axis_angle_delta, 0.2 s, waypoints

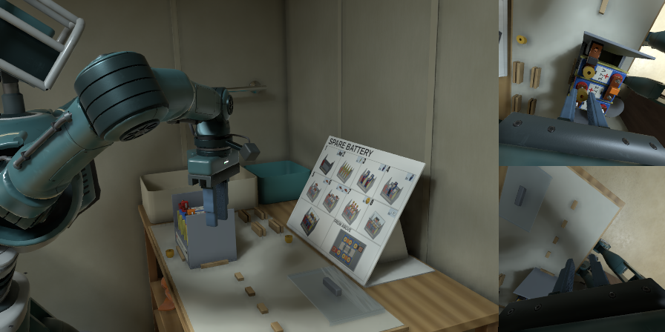R 366 -209 1000, -2 1 -100, -71 -70 1, 28. L 445 123 943, 0 0 -100, -100 -8 0, 20. Base. Camera 158 -999 1289, 32 92 -23, 94 -34 -5

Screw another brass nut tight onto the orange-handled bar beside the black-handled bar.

left position: 0.0 0.1 -0.6; gripper: 0.0
base: 0.0 0.0 0.0
